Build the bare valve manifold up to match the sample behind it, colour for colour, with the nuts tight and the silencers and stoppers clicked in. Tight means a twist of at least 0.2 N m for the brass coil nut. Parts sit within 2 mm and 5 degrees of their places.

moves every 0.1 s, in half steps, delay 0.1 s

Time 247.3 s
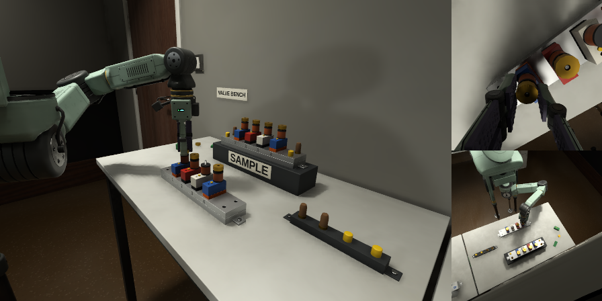C519 R469554413500600500501500400031e384513435

R500498500501492498500
R501500498500452500500e491472490
R501500498500406500500
R500500500500384500500
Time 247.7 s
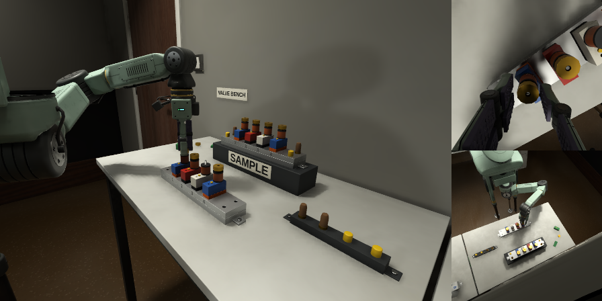C519 R469553413500600500524500403033e383508433

R500500500500378500500e486462483
R499500502500380500500e490474487
R500500500500380500500e495492496
R500500500500380500500e497500500
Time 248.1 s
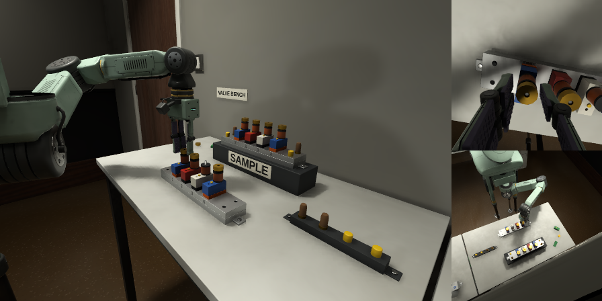C519 R469553413500600500590500456033e381502431

R500500500500378500500e497502500
R500500500500380500500e499504502
R500500500500380500500e498498499
R500500500500380500500e498496499
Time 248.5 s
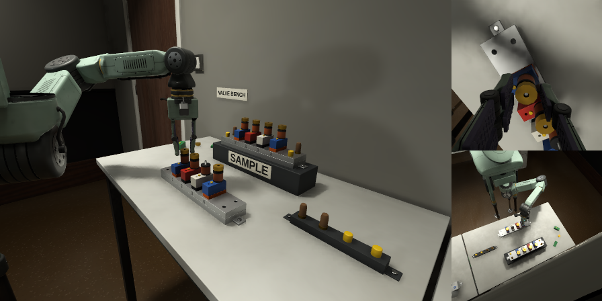C519 R469553412500600500591500542033e381502431

R500500500500380500500e502504501
R500498500500378500500e503506503
R500500500500376500500e501498498
R500500500500378500500e500500500
